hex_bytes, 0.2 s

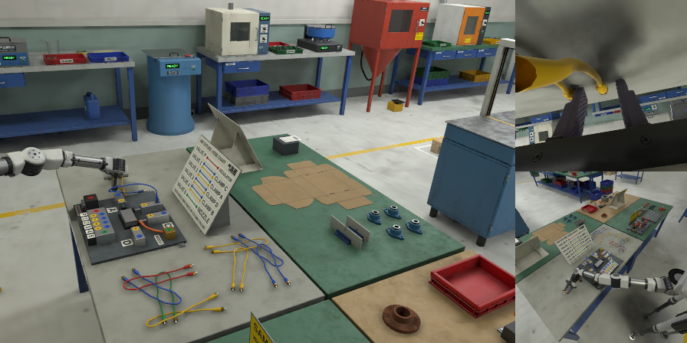R -650 987 1956, -32 62 72, -91 0 -41, 36. Base. Camera 1003, 2 43 90, 100 -5 0

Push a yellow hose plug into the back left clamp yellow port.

8037F7813800800800CC6800800800
